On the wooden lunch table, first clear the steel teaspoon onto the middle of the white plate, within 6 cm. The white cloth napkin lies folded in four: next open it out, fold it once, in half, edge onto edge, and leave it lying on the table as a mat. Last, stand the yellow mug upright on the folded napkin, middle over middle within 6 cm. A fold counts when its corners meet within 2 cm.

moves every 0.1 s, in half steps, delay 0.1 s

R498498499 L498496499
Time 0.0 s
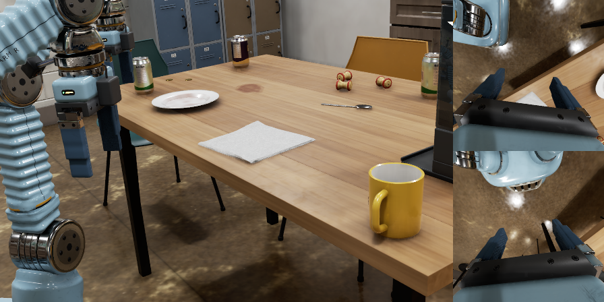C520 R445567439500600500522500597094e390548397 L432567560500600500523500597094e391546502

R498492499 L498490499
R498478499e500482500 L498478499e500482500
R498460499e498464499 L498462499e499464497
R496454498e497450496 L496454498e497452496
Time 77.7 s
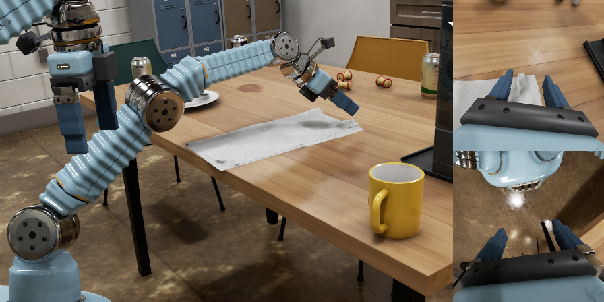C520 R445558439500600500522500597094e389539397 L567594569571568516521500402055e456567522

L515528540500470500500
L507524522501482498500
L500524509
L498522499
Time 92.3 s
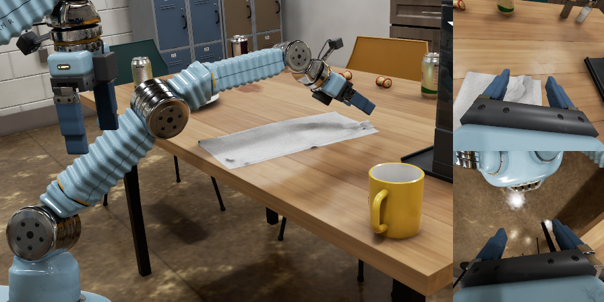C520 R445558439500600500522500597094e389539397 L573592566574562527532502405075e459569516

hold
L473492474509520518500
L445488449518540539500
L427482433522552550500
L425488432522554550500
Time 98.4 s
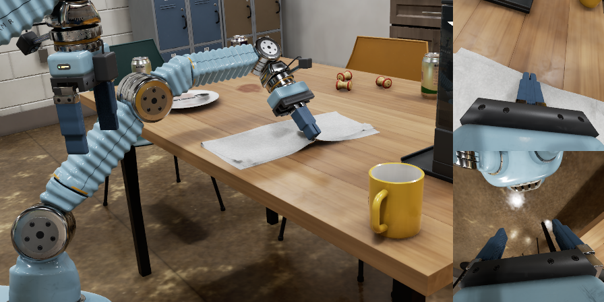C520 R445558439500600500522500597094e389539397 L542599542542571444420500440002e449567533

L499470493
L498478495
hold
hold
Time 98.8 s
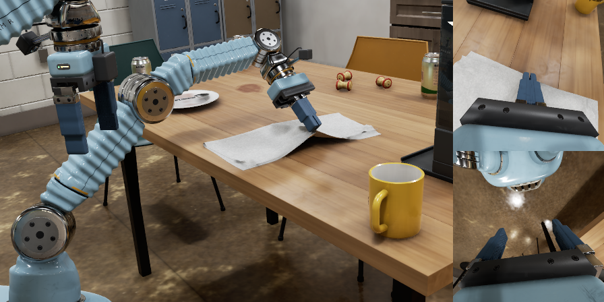C520 R445558439500600500522500597094e389539397 L542596542542571444420500440002e450567533

hold
L500510496
L501522494
L500530491
L499528493
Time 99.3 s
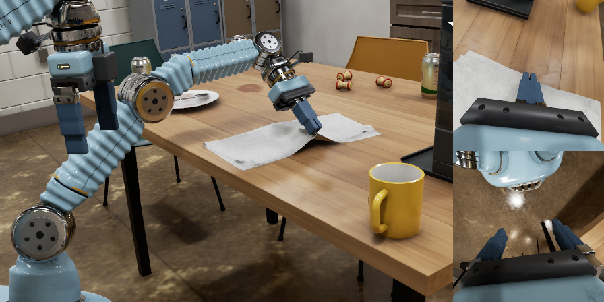C520 R445558439500600500522500597094e389539397 L542598541542571443420500440002e449567533

L499524493e501494489
L498520495e503496490
L498510495
L498502499500500500510
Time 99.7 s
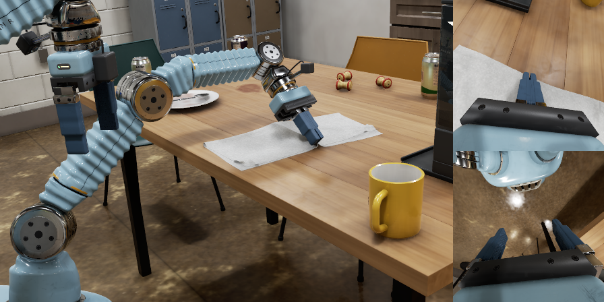C520 R445558439500600500522500597094e389539397 L542604540542571443420500440002e449565532

L498500499500500500508
hold
hold
L498500499502500501508
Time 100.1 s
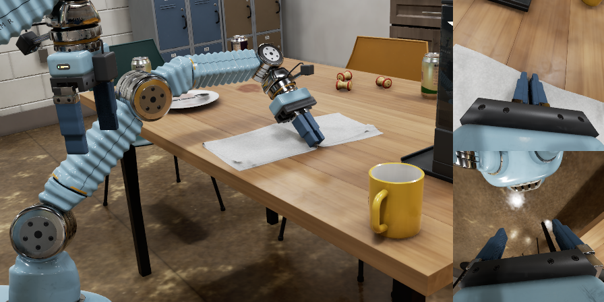C520 R445558439500600500522500597094e389539397 L542604540543570443420500440010e449565531

hold
hold
hold
L498500499500500500508
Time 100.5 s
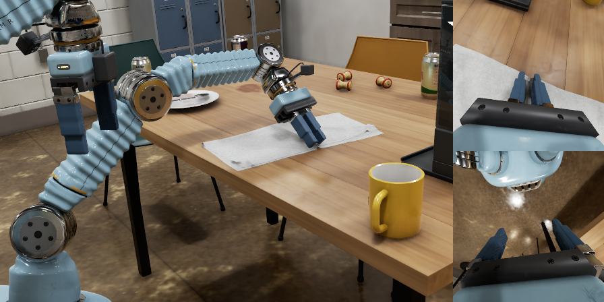C520 R445558439500600500522500597094e389539397 L542604540542571444420500440018e449565531

hold
L497500501500500500509
hold
L498500499500500500506
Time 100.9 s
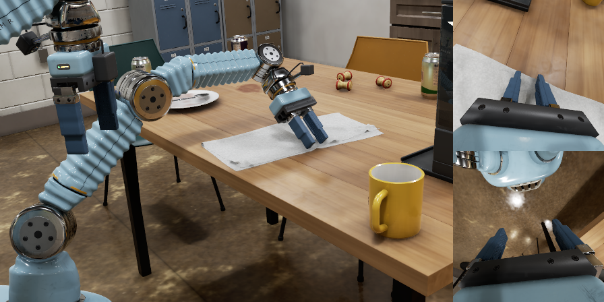C520 R445558439500600500522500597094e389539397 L542604540543570443420500440034e449565531

hold
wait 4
L496498498
L496488498
L498476499
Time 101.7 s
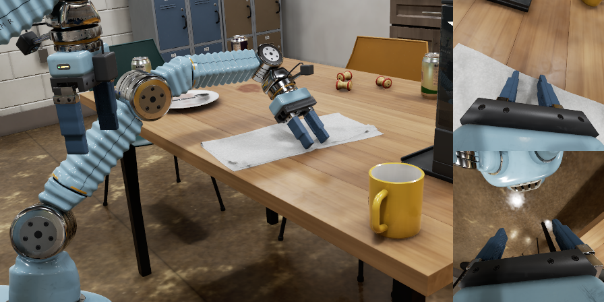C520 R445558439500600500522500597094e389539397 L542604540543570443420500440040e449565531

L499460497
L501450494
L501442489
L501444489
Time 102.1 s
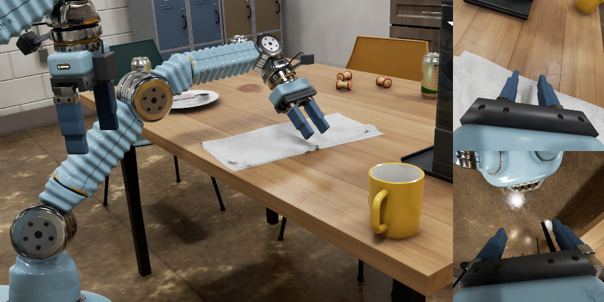C520 R445558439500600500522500597094e389539397 L543597539543571443420500440040e449566531

L500462491
L500482496
hold
L496496498500500500500
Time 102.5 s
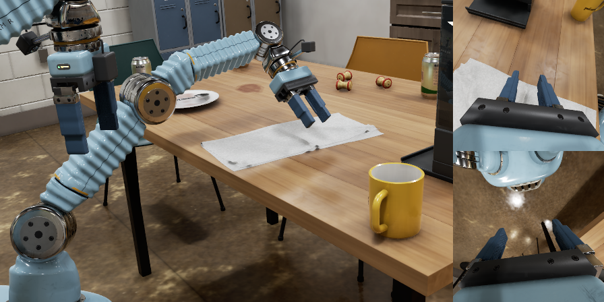C520 R445558439500600500522500597094e389539397 L543591538543571443420500440040e451567531

L496496498
hold
hold
L525494517505474503500
L550492538509446505500
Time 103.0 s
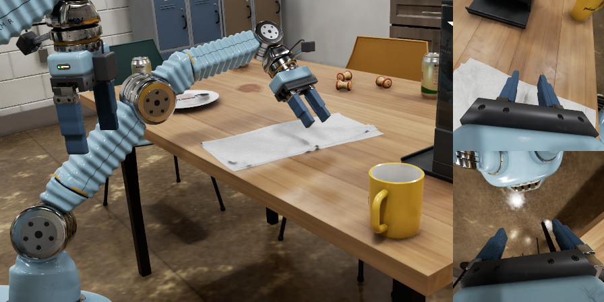C520 R445558439500600500522500597094e389539397 L543591538542571443420500440040e451567531

L564492549511430506500
L563492553510428503500
L563494556507426499500
L562496555503426495512
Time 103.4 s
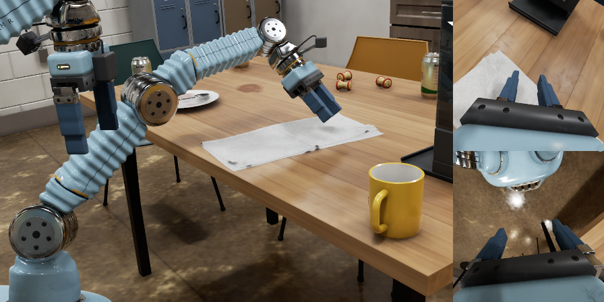C520 R445558439500600500522500597094e389539397 L554590547558575468450502414040e452567528

L562498555500428487500
L560500554498430478520
L558502553498432474500
L553502550496436473500
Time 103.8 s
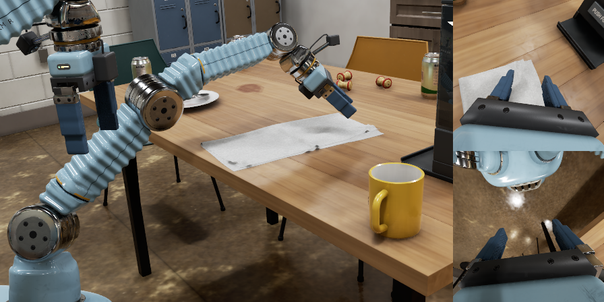C520 R445558439500600500522500597094e389539397 L567591558572569503501503400070e456567520

L534500534497456480500
L513496514
hold
L498496499
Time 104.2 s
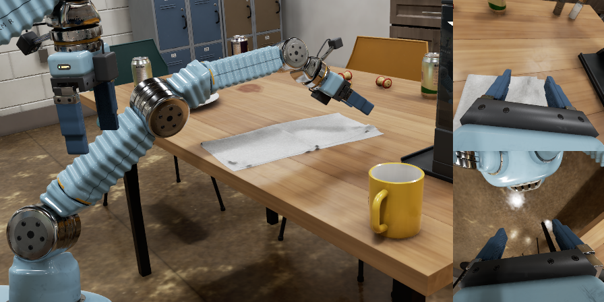C520 R445558439500600500522500597094e389539397 L573592564576562520526499403070e458568517

hold
hold
hold
L512510502501498498480
L525524504501494498460
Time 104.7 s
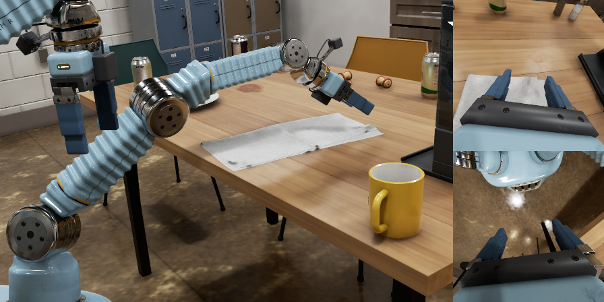C520 R445558439500600500522500597094e389539397 L574592564576562520526500403070e458568517

L535534507501492498500
L532530508501494498474
L522528505501496498500
L512524502
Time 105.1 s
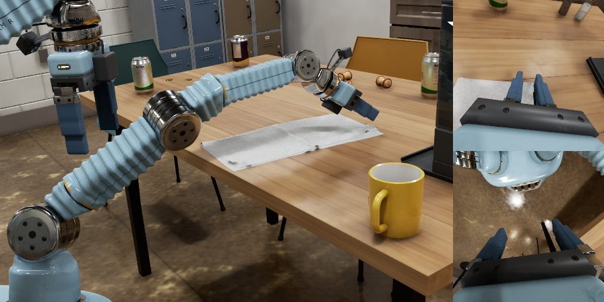C520 R445558439500600500522500597094e389539397 L580599566576561524530500405026e464576518

L503520499501498498500
L498520499
hold
hold
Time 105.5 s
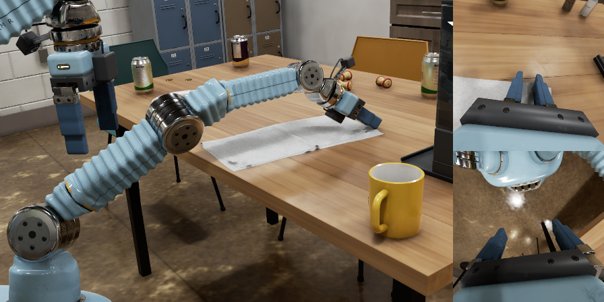C520 R445558439500600500522500597094e389539397 L581604566576560525531500405026e465578517

L498498499
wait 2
L498498499500500500490
L498498499500500500490
L498498499500500500491
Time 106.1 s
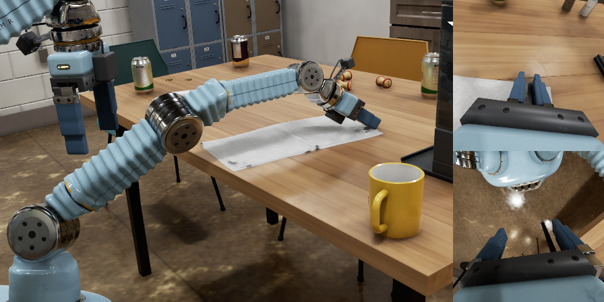C520 R445558439500600500522500597094e389539397 L581604566576560525531500405016e465577517

L498498499500500500492
L498498499500500500495
hold
hold
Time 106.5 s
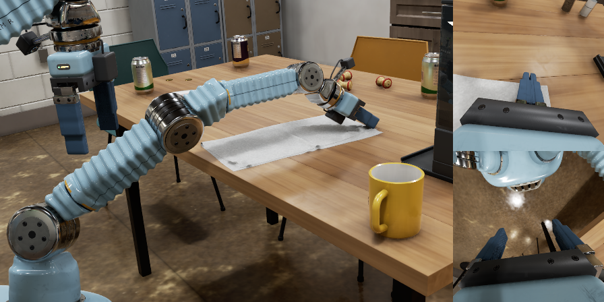C520 R445558439500600500522500597094e389539397 L581604566576560525531500405002e465577517

hold
hold
hold
hold
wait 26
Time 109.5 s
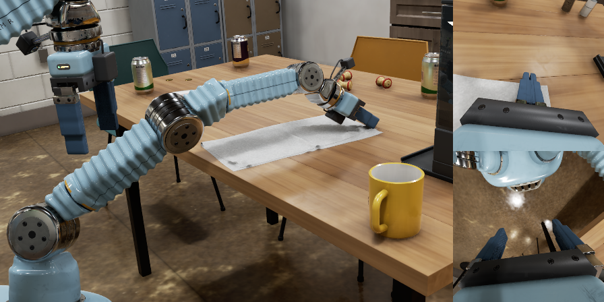C520 R445558439500600500522500597094e389539397 L581604566576560525531500405002e465577517

hold
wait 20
L496486503501500498500
L495472504502500496500
L494460503503500495500
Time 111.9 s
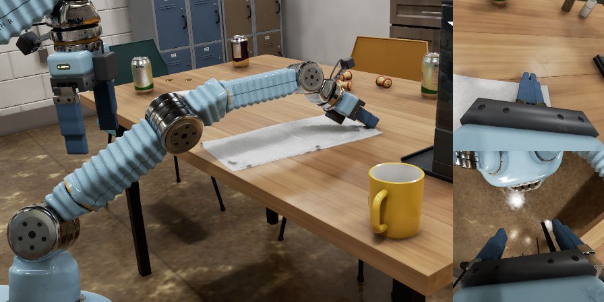C520 R445558439500600500522500597094e389539397 L581603566577559525531500405002e465577517

L494458503504500493500
L494458503502500492500
L495462504501500494500
L496472503502500496500
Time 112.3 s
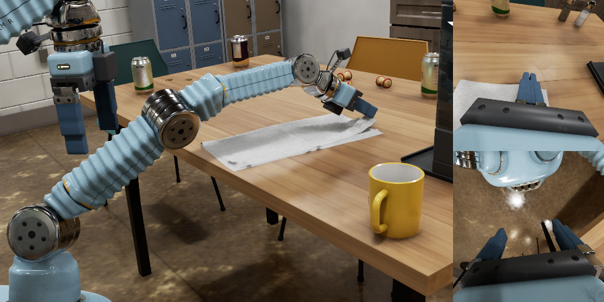C520 R445558439500600500522500597094e389539397 L581596567579556526531500405002e463575518

hold
hold
hold
L493474505501500494500
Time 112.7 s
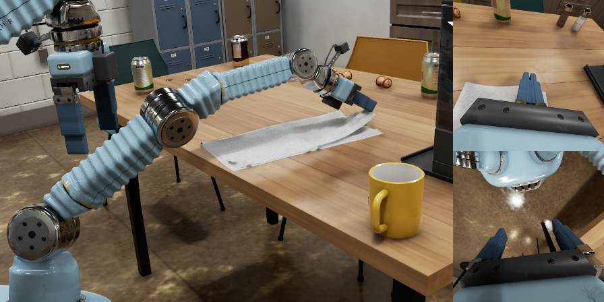C520 R445558439500600500522500597094e389539397 L581594568580555526531500405002e463575518

L489452512503500490500
L486436518504500488500
L489438517504500488500
L491442518504500488500
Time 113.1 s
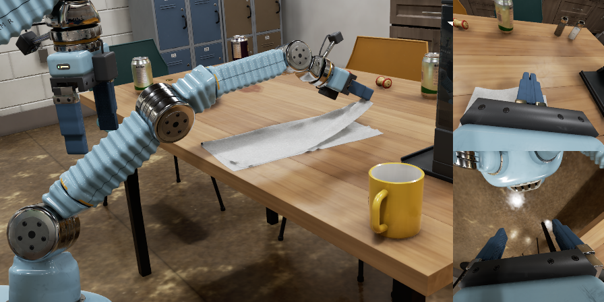C520 R445558439500600500522500597094e389539397 L579584571583549527531500405002e460572519

L490444520505500487500
L488450519505500487500
L489454517505500487500
L493468510
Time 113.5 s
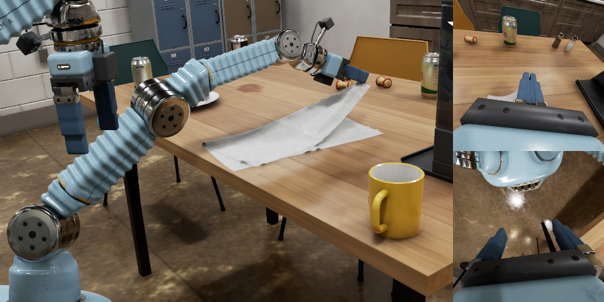C520 R445558439500600500522500597094e389539397 L577575575587541528531500405002e457569521

hold
hold
hold
hold
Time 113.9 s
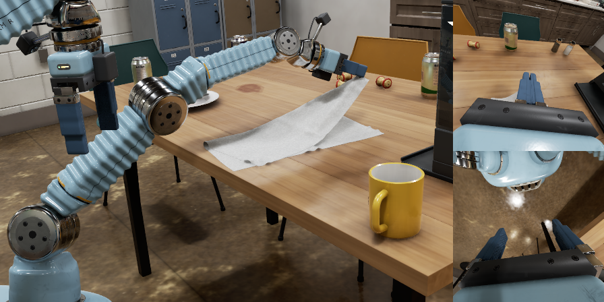C520 R445558439500600500522500597094e389539397 L577573575587539528531500405002e457569521

hold
hold
L502512483498500504500
L506530467497500510500
L510544460495500513500
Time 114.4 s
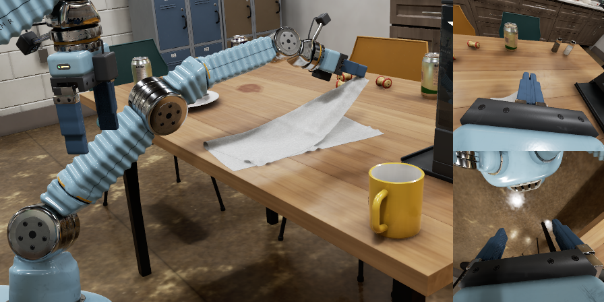C520 R445558439500600500522500597094e389539397 L577574575587540528531500405002e457569521

L509546466494500515500
L507550470494500515500
L505552473495500513500
L503552477495500513500
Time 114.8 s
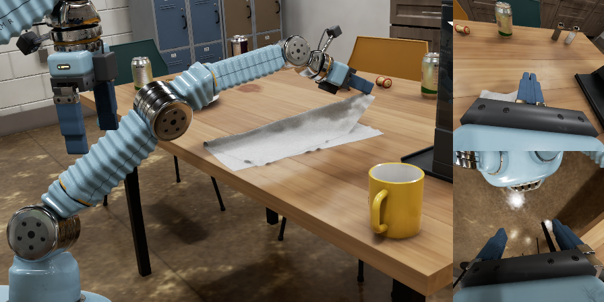C520 R445558439500600500522500597094e389539397 L579584568583549527531500405002e460571517

L502550483495500513500
L502544488497500510500
L499540493498500508500
L498538495499500506500
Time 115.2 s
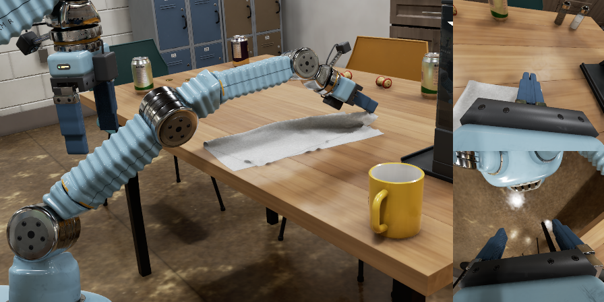C520 R445558439500600500522500597094e389539397 L580594564578557525531500405002e463574516

L499534497499500506500
L499520497
L498506499499500502500
hold
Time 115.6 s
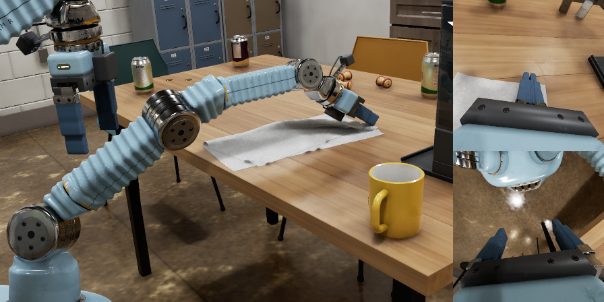C520 R445558439500600500522500597094e389539397 L581602564576560525531500405002e464575515

hold
hold
L497498496
L498502495500500500511
L500502491
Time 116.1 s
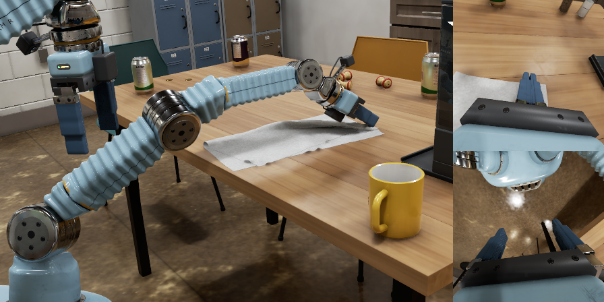C520 R445558439500600500522500597094e389539397 L581602564576560525531500405002e464575515

L501498489500500500524
L502496488
L503494486
L501496489
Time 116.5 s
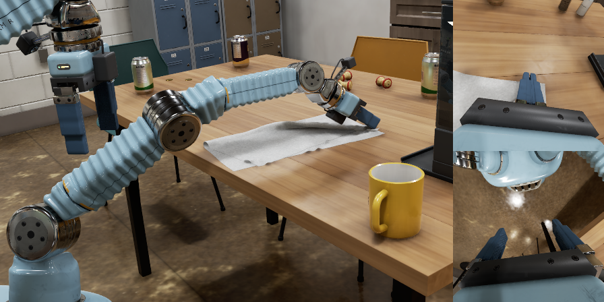C520 R445558439500600500522500597094e389539397 L581603562576560525531500405007e464575514

L498492495500500500521
L494480499
L488464501500500500540
L476454508
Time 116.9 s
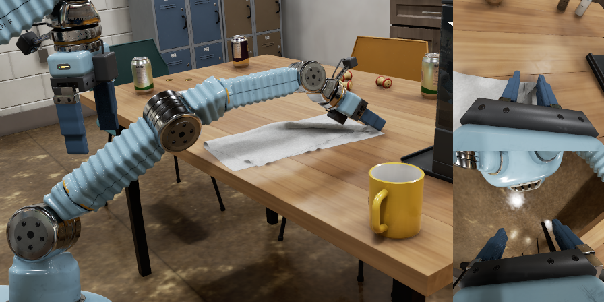C520 R445558439500600500522500597094e389539397 L581602561576561525531500405036e464575514

L467454512
L472466510
L487484504
hold
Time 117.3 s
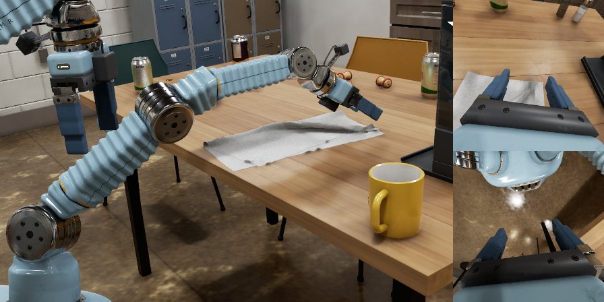C520 R445558439500600500522500597094e389539397 L576594563576560524531500405076e460570514

hold
hold
L505506498501498498473
L514516498501494498460
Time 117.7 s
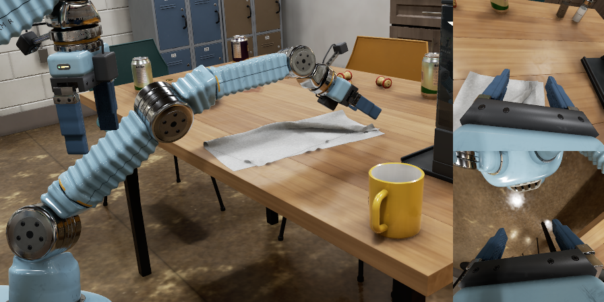C520 R445558439500600500522500597094e389539397 L577594563576560525531500405076e460570514

L519522499500492500460
L519520499500492500465
hold
L503504499
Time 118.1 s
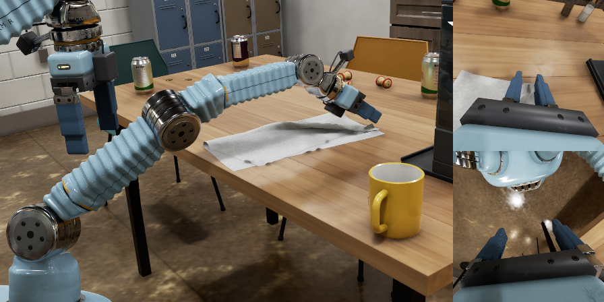C520 R445558439500600500522500597094e389539397 L581599563574560528536500407022e465576514

L498504499
L498514499
L499520497
L496518498
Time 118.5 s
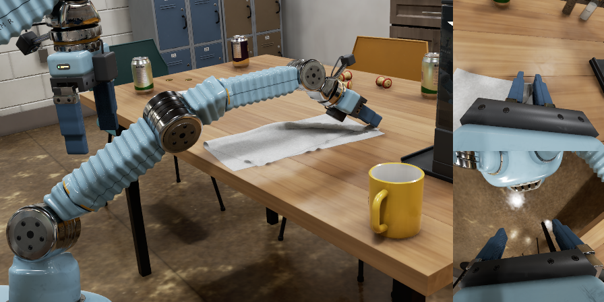C520 R445558439500600500522500597094e389539397 L581602563575560528536500407022e464575513

L496512498
L496502498500500500505
L499500497
L500500496501500503507
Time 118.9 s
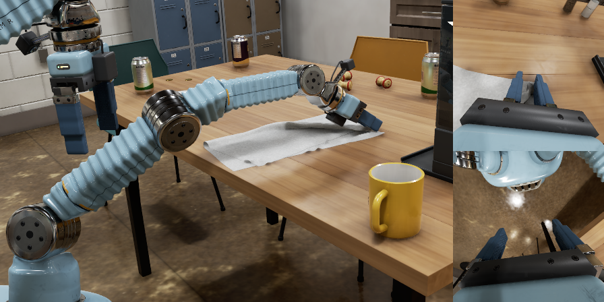C520 R445558439500600500522500597094e389539397 L581604563575560528536499407027e464575512

L502500492
L500500491500500500505
L500500491
L500500491
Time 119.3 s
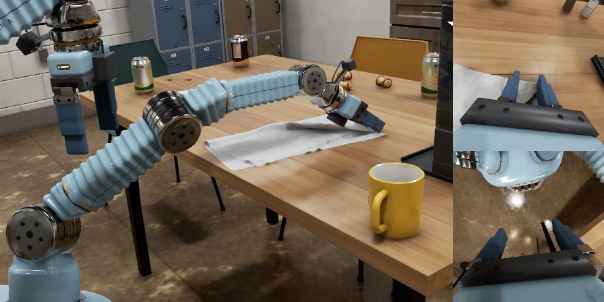C520 R445558439500600500522500597094e389539397 L581604562575560529536500407038e465575512

hold
hold
hold
L499498497
L499484497
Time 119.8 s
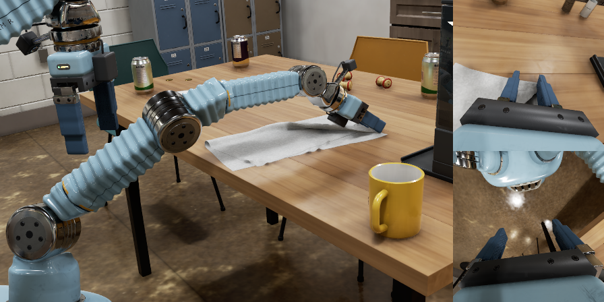C520 R445558439500600500522500597094e389539397 L581604561575560529536500407038e464575511

L496470498501500503519
L487458502
L478460504500500500528
L471460508
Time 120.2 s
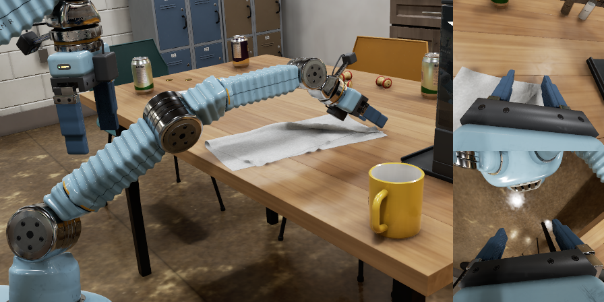C520 R445558439500600500522500597094e389539397 L580599561574561529536500407064e465575512

L472464506
L479476505
L491488500
hold
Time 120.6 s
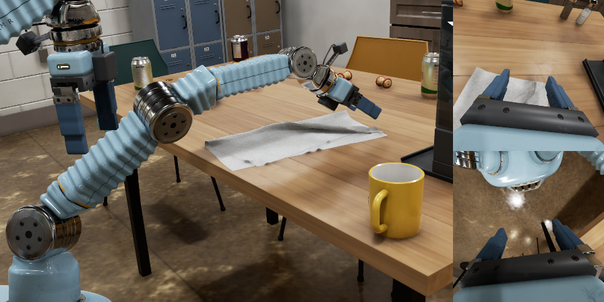C520 R445558439500600500522500597094e389539397 L576594563574560528536500407076e461570512

L498496499
hold
hold
hold
L462486473510516519500e484478483
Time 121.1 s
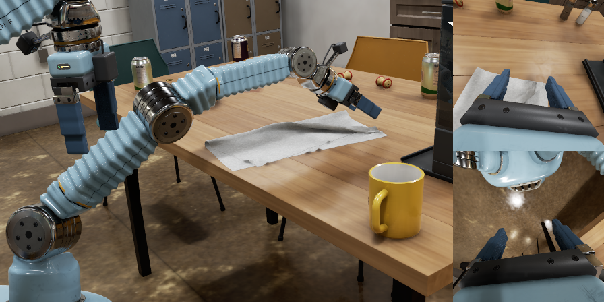C520 R445558439500600500522500597094e389539397 L576594563574560529536500407076e461570512

L424476447521532538500
L397468429526542550500
L396476428523542550500
L396486430521546551500
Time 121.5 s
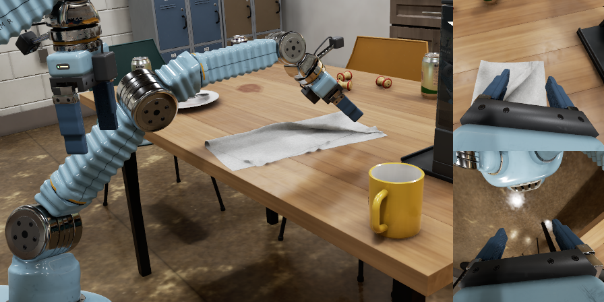C520 R445558439500600500522500597094e389539397 L560590551561576522510521403076e452559506

L393492428519550550500
L390496429514552550500
L388498428513554549500
L389500431509554548500
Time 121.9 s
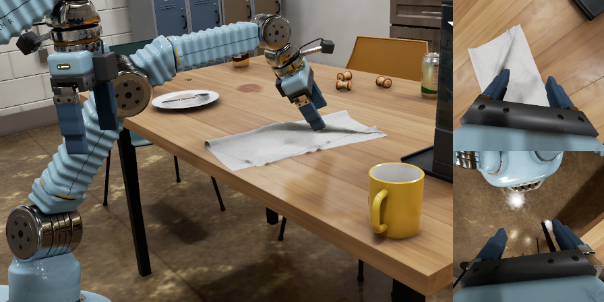C520 R445558439500600500522500597094e389539397 L542589540543589515474528408076e444553504

L387502432505556546506
L387506436502556544500
L383512439498558542509
L382518441495560540500
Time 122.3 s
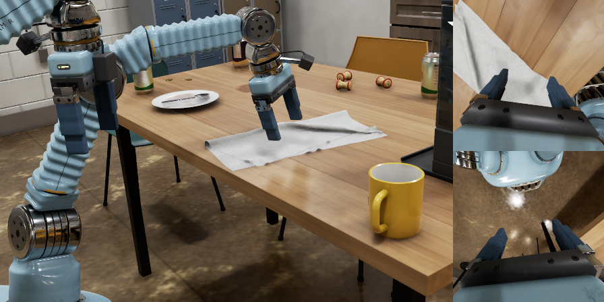C520 R445558439500600500522500597094e389539397 L521591527520598507435519426088e433547505

L389520449492554537500
L425512466495536527500
hold
L491498495
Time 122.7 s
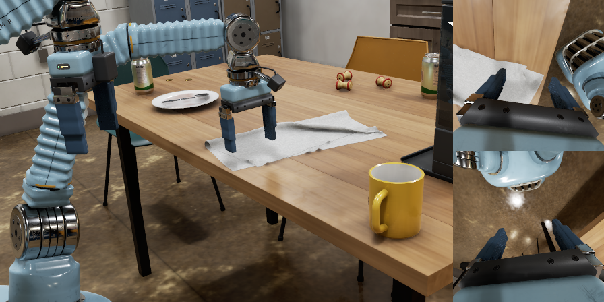C520 R445558439500600500522500597094e389539397 L503594519501600500414501450090e424543509

hold
hold
hold
L511508501500500500479
L522518505500500500460
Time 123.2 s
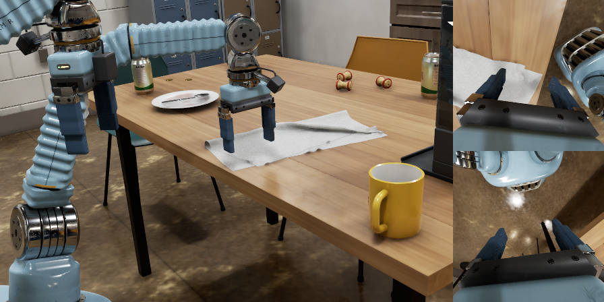C520 R445558439500600500522500597094e389539397 L503594519500600500413500450090e424543509

L530526507500500500460
L529524506500500500460
L529524506500500500467
L527522505
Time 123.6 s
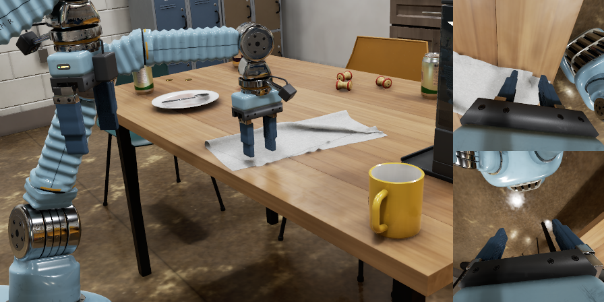C520 R445558439500600500522500597094e389539397 L509600520499600500414499450037e430545506

L517512502
L506504501
L498504499
L498514499
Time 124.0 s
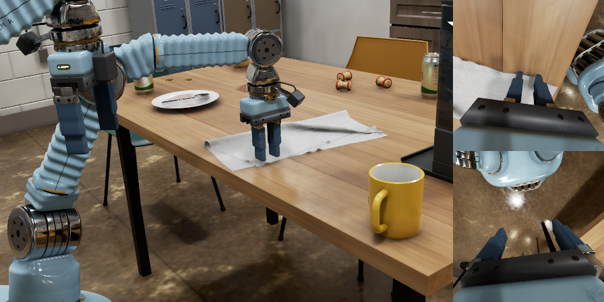C520 R445558439500600500522500597094e389539397 L512603521499600500413499450026e434547505

L498518499
L498518499
L496510498
hold
